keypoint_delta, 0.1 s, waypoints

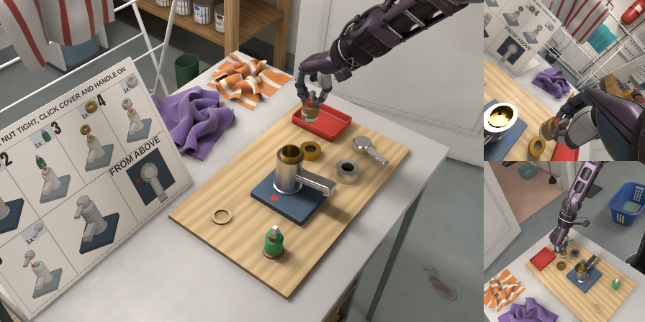R 146 622 801, 0 100 -1, -77 1 64, 17, tips 13 23 104, 20 52 105, 5 52 105, -8 34 48, -18 35 43. Base. Camera 1683, 1 71 71, 100 -1 0

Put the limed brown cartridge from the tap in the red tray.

R534531569488500509513500493t502518495i498491497m500492497r500500500l500500500 B500500500
